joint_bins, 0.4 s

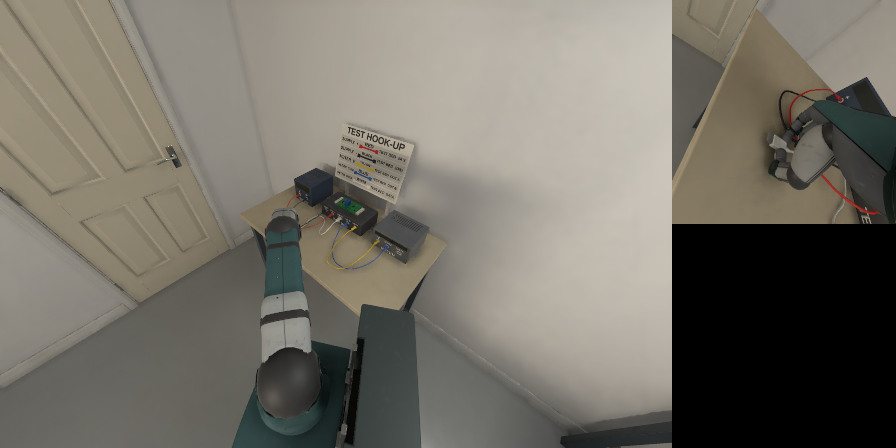R joints 67 78 52 12 -12, 354 -688 -3, -11 -7 -99, 53 -85 0, 5, tips 18 32 106, 18 61 108, 6 44 65. Torso joints 742. Base. Head -78 43. Camera -43 91 850, 15 -72 -68, -98 -20 0

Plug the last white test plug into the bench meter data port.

128 123 141 122 184 0 128 128 128 128 128 128 128 128 128 128 128 128 128 128 128
